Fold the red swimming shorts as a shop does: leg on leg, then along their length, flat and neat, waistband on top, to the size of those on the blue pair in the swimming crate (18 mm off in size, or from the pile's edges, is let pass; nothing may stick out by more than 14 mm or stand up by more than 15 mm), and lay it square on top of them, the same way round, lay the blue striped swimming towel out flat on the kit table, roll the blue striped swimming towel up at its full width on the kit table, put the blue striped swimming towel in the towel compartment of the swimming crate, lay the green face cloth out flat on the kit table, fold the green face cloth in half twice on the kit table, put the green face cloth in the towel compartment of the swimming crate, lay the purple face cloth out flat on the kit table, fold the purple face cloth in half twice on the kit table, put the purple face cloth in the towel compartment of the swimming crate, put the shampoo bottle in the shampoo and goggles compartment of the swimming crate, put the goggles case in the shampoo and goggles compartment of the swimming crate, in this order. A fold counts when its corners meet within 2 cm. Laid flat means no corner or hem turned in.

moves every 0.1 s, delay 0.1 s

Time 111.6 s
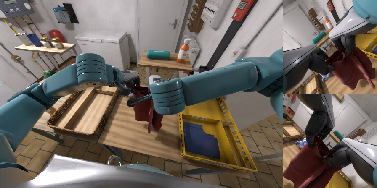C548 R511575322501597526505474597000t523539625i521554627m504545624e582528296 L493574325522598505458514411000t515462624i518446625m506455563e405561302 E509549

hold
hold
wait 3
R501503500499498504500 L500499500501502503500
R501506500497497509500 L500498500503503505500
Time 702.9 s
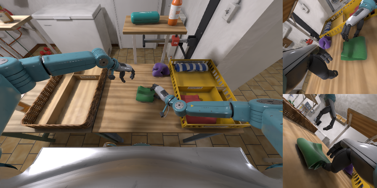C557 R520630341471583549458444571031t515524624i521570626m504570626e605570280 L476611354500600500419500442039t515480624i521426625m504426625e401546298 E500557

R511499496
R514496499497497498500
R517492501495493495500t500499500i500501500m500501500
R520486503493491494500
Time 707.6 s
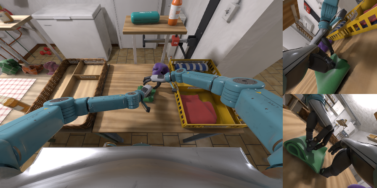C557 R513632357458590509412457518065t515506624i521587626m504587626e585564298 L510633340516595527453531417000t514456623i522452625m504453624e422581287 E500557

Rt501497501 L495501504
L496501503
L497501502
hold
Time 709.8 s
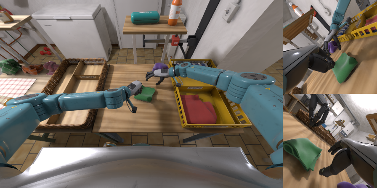C557 R518624361458590509412457518066t516506625i521587626m504587626e587559299 L494614330516595527453531417000t514454622i523450625m504452624e403573285 E500557

hold
hold
R500503497500506501500t500505500i500496500m500496500 L503502513501500500500
R500505495501512502500i500494500m500495500 L505503526502500499500
R501506494501515502500t500505500i500496500m500495500 L506504531503500499500
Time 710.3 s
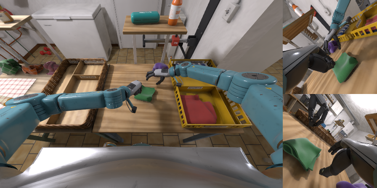C557 R518624361458590510413456521064t515507624i521586626m504586626e589559298 L495614332516595527453532417000t514454622i523450625m504452624e403572286 E500557

R501506495501516502500t500507500i500495500m500495500 L505505528503500498500e509498507
R500507495501516502500t500510500i500495500m500495500 L505507525503500498500
R500508495501515502500t500506500i500493500m500492500 L504508523503500498500
R500508496501515502500t499508500i500494500m500494500 L504508520
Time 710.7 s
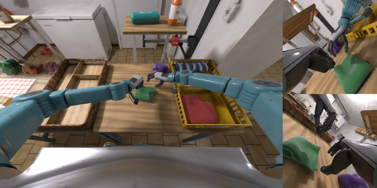C557 R518626359459589521421453540049t516515624i521579626m504579626e597562292 L497616345518593531454536419000t514454622i523450625m504452624e407572288 E500557

R499508497501514501500t499503500i500494500m500494500 L503508517502500499500
R500510498500509501500t500503500i500494500m500495500 L503508513503500498500
R500512499t500503500 L502510510503500498500
R499512499i500497499m500499499 L502513507
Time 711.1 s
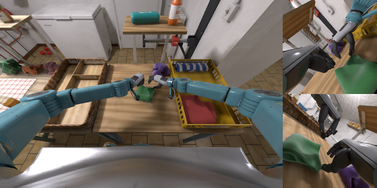C557 R518630358462588529431452553035t515521624i521571626m504571626e599568287 L498619352520592534455539420000t514454622i523450625m504452624e410574289 E500557

R499509499t501508499i500494499m500497499 L501514505
Rt500501500i500498500m500499500 L501516503
R499502500t500503500i500497500m500498500 L501517502
Rt500497500i500503500m500501500 L501514502
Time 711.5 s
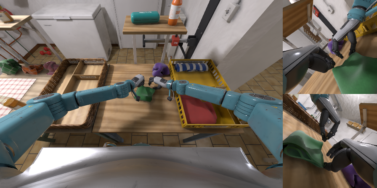C557 R518633358461587529431452554025t516527624i521566625m504568625e598571286 L499625355520591535455541420000t514454622i523450625m504452624e413577288 E500557

R500501500t500497500 L500511501
L500505501i496519491m501508496
Rt500496501
Le500497502
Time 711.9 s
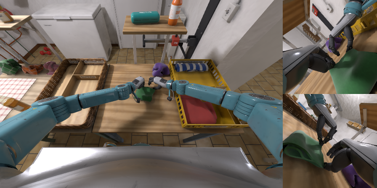C557 R518633358461587529431452554027t515526624i521568625m504569625e598571286 L499630355520591535455541421000t514454622i523450625m504453624e415579287 E500557

L500500500
Rt499496501
hold
hold
hold
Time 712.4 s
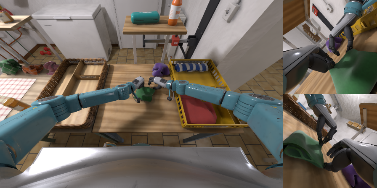C557 R518633358461587529431452554028t515525624i521569625m504569625e598571286 L499630355520591535455541421000t514454623i522451625m505453624e415579287 E500557

Rt500495501
hold
hold
hold
hold
hold
hold
Rt500495500
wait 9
Rt499495501
hold
hold
hold
hold
Rt500496501
hold
hold
hold
hold
R500502499500493498500t500497500
R499503498499487497500t500503500i500499500
R499503498498484496500t501507498i500496499m500498499
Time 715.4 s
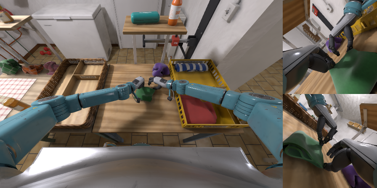C557 R518634358461588528428452551029t515525624i521569625m504569625e597570287 L499630355520591535455541421000t514454623i522451625m505453624e415579287 E500557

R499502498498483496500t501500500i500501500m500501500
R499501499498483496500t501502500i500498500m500499500
R499500500498483496500t500497501i500500501
R499500500498483496500i500501500m500500501 L499500500
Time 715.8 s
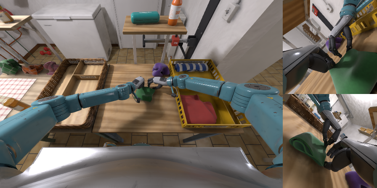C557 R518634357461591516416458533023t515530623i521567625m504569625e592565293 L499630355520591535455541420000t514454623i522451625m505453624e415579287 E500557

R499501500498485496500t500503499i500497499m500498500 L498500501
R500501500499491498500t500497501i500499500m499500500 L497501501
Rt500502500i500497500m500499500 L496501502
R500500500500499500500t501506499i500495499m500498499 L495500502
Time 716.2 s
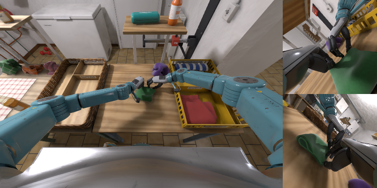C557 R518635356463593507409462516020t515532623i521565625m504568625e585563298 L499630356520591535455541421000t514454623i522451625m505453624e414578287 E500557

Rt501510497i500493498m500496499 L494500502
Rt501506498m500497499 L494500501
Rt500501500i500499500m500499500 L495501501
Rt499496502i500502501 L497501501
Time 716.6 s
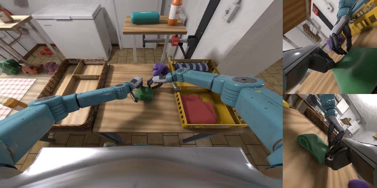C557 R518635356463593506409463515008t516539621i521559623m504565624e584563298 L496630356520591535455541421000t514454623i522451625m505453624e413578287 E500557

Rt499495502i500503501m500501501 L498500501
Ri500502501
Rt500497501
hold
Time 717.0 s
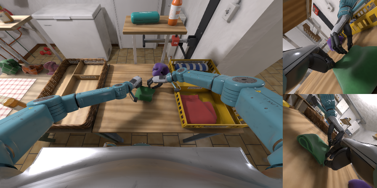C557 R517635356463593506409462515014t515534623i521562625m504565625e584563298 L495630357520591535455541421000t514454623i522451625m505453624e412578286 E500557

hold
hold
Rt500498500
hold
Ri500501500
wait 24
R500499500500502502500 L501494499
R499499500501503505500t500497501i500502501m500501500 L502488498
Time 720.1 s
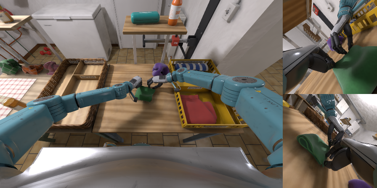C557 R517635356463593507409462516016t515533624i521563625m504565625e584563298 L495630356520591535455541420000t514454623i522451625m505453624e412578286 E500557

R499499500501504506500t500494501i500505501m500502500 L506490496
R500499500502504506500i500504500 L510497493
R500499500502504506500t500492500i500505500m500504500 L511501492
R501500500501504506500t500492500m500503500 L510502493i497517492m500505497
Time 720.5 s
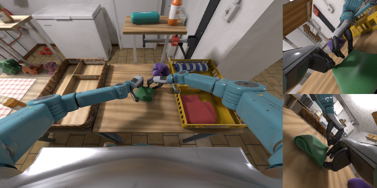C557 R517634356456589511413454520024t515528624i521567625m504567625e587566296 L498627354520591535455541420000t514454623i522451625m505453624e412577287 E500557

R500500500501502504500t500493500 L507504496i497516492
L503507499
L500510500
Rt500496501 L500512500e503503499
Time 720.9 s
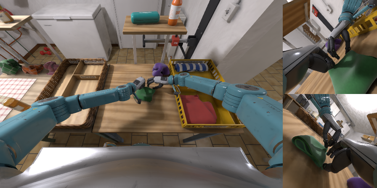C557 R517633357452587513416450522031t515523624i521570626m504570625e588568294 L500629353520591535455541421000t514454622i521450625m504452624e415579286 E500557

L500510500
L500507501i498520490m501508496
hold
L500502500m500508496
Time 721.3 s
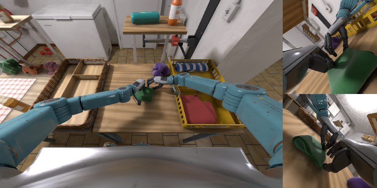C557 R517633357452587513416450522032t515523624i521570626m504570625e588568294 L500633353520591535455541421000t515454623i521450626m506453624e416581286 E500557

L500501500
Rt501497501 L499500500
L497500501
L496500502
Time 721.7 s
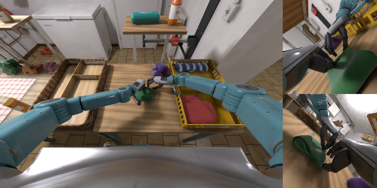C557 R517633357452587513416450522031t515523625i521570626m504570625e588568294 L500633353520591535455541421000t514454622i521450625m504453624e416581286 E500557

L496501502
L495500502
Rt500497500 L495500502
L495500502
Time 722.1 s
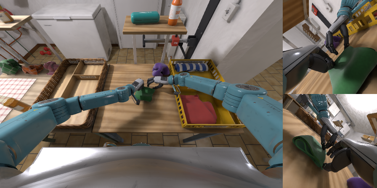C557 R517633357452587513416450522031t515524625i521570626m504570625e588568294 L498633354520591535455541420000t514454622i521450625m504453624e414580285 E500557

L495501502
L496500502
L497500501
L498500501
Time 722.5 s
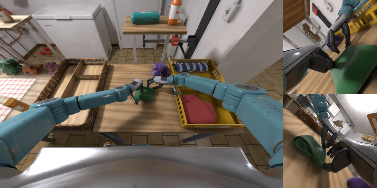C557 R517633357452587513416450522031t515524624i521570626m504570625e588568294 L496633355520591535455541421000t514454622i521450625m504453624e413580285 E500557

hold
hold
hold
L501488500
L501477499
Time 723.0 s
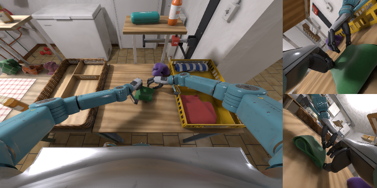C557 R517633357452587513416450522031t515524624i521570626m504570625e588568294 L496633355520591535455541421000t514454622i521450625m504453624e413580285 E500557

L502477497
R500500500 L503483495i498520491
R500497501 L506490489498498502500e501494505
R500493502500501500500t500495500i500502500m500502500 L509495482495496503500
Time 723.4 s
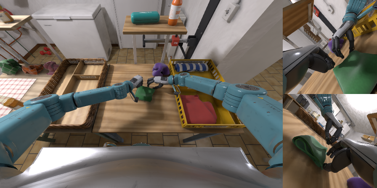C557 R517633357452587513416450522031t515524624i521570626m504570625e588568294 L497624353520591535455541420000t514454622i521450626m504453624e411576287 E500557

R498492504499505498500 L514498471494495503500t503485494i499512494m500503498
R495494506498508496500i500503500m500503500 L517499462493495503500
R492496510498510495500t501500500 L518499457493496503500t503486494m500502498e515510499
R492497512498510494500t500499500i500503500m500503500 L518499457493496503500t503485493m501504497e518510499
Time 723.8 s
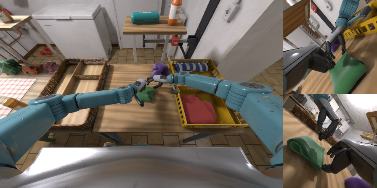C557 R516631358456588514416453527038t515519624i521572626m504572625e590565295 L502623342515595529459533415000t514454623i523451625m504453624e414578287 E500557

R492498511497510494500 L516500463493495503500t503483492i496513494e520510499
R493499508498510494500 L513500471494495503500t504481491i496515493m501506497
R496501504499506496500 L509505480
R499503501 L507510487
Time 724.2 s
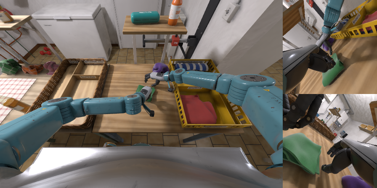C557 R513630363466592517418462541042t515518624i521575626m504575625e588560298 L508623326509597521464523410000t514452622i523450625m504452624e421582287 E500557

L505516491499500501500t504483491i499517492
L504519493t504485493i500516493m500505497
L502517495t504483492i499517492m501506497
L501513497t504482491i498517492m501506496
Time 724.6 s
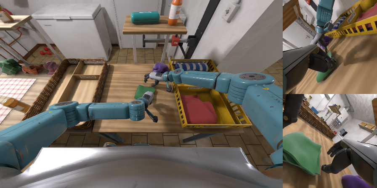C557 R513631363467593517418463543042t515518624i521575626m504575625e588559298 L511629321508598519464521409000t513452622i521449626m504452624e424585284 E500557

L501507498t504482491
hold
hold
hold
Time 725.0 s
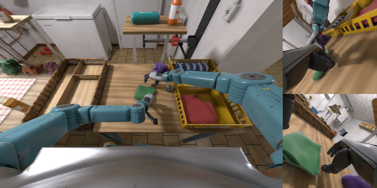C557 R513631363467593517418463543042t515518624i521575626m504575625e588559298 L511632320508598519464521409000t514452622i522450625m504452624e425587283 E500557

R499503500499499500500i500501500m500501500 L500504503504499498500
R499506500499498499500t500499500i500502500m500502500 L500508505508499497500e499503495
R498506500499497499500 L500509505509499497500
R498505500500497498500t500498500i500502500m500502500 L500507505509498497500
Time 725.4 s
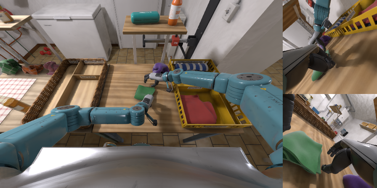C557 R513633363468593516417464542043t515518624i521576626m504576625e587560299 L511634322510596526466528410000t514452622i522450625m504452624e425588281 E500557

R499505500500497498500 L501506503509498496500i497520491m500509496
R499503499499497499500 L501505501508499497500
R499501499499498499500 L500503500505499498500
R499500498
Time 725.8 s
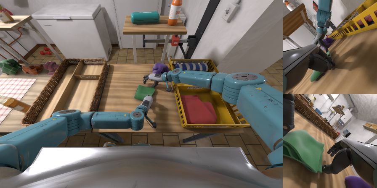C557 R512634363469594514414466538046t515516624i521577626m504578625e584561299 L512637323513592538469540414000t512452622i521453625m502453624e425590278 E500557

R499500497 Lt505481491
R499500496
R499500496
R499500496
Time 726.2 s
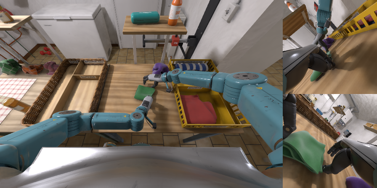C557 R512634361469594514414466538046t515516624i521578626m504578625e584560300 L512637323514591539470541414000t512452622i521453624m502453624e425591277 E500557

R499500495
R500500495
R500500495
R500500496
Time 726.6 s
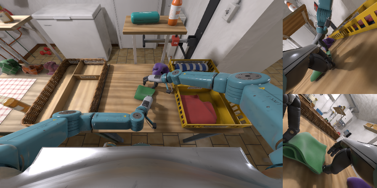C557 R511634359469594514414466538046t515516624i521578626m504578625e586560299 L512637323514591539470541414000t512452622i521453624m502453624e425591277 E500557

hold
R499500498
hold
hold
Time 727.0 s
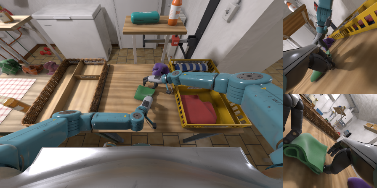C557 R511634358469594514414466538046t515516624i521578626m504578625e587559299 L512637323514591539470541414000t512452622i521453624m502453624e425591277 E500557

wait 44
R500500498
R500500497
R500500497
hold
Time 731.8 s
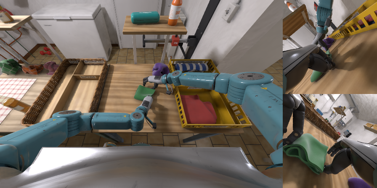C557 R511634357469594514414466538046t515516624i521578626m504578625e587559299 L512637323514591539470541414000t512452622i521453624m502453624e425591277 E500557

hold
hold
R501500502
R501499504
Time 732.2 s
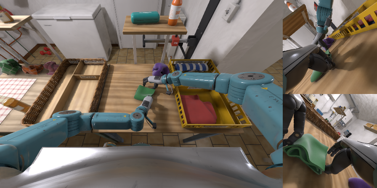C557 R511634357469594514414466538046t515516624i521578626m504578625e587559299 L512637323514591539470541414000t512452622i521453624m502453624e425591277 E500557

R501498507
R502498509
R502498510
R502498510
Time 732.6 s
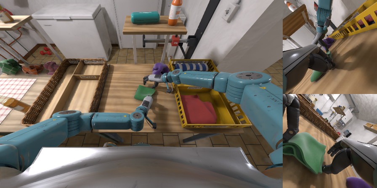C557 R512634360469594514414466538046t515516624i521578626m504578625e586559299 L512637323514591539470541414000t512452622i521453624m502453624e425591277 E500557

R502498508
R501498505
R500499503 L499498499
L499497497
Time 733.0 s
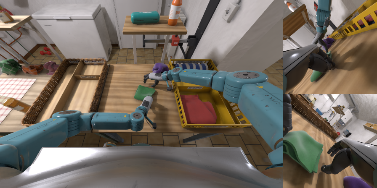C557 R513633363469594513414466538046t515516624i521578626m504578625e584559300 L512637323514591539470541414000t512452622i521453624m502453624e425591277 E500557

L498495494
L497494492
L498494493
L498496495
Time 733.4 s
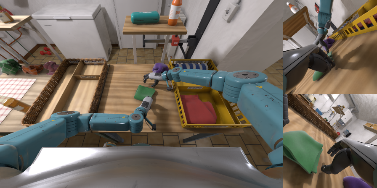C557 R512633363469594514414466538046t515516624i521578626m504578625e584559300 L511634321514591539470541414000t512452622i521453624m502453624e424591277 E500557

hold
hold
Lt503502501i500499500m502498500
hold
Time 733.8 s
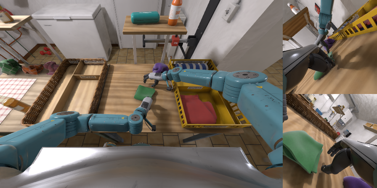C557 R512633363469594514414466538046t515516624i521578626m504578625e584559300 L510634320514591539470541414000t512453622i521453625m502453624e423591277 E500557

Lt504493498i499507497m502501499
Lt504482492i498516493m501506497
Lt504482491i497517492
Lt504486493i499516493m500506497
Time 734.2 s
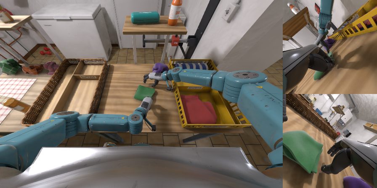C557 R512633363469594514414466538046t515516624i521578626m504578625e584559300 L510634320514591538470541414000t513452622i519448626m504451625e423591277 E500557

Lt504487494i500515493m501505497
Lt503487494
Lt504486494i497513494m501506497
Lt505482491i500518492m501508495
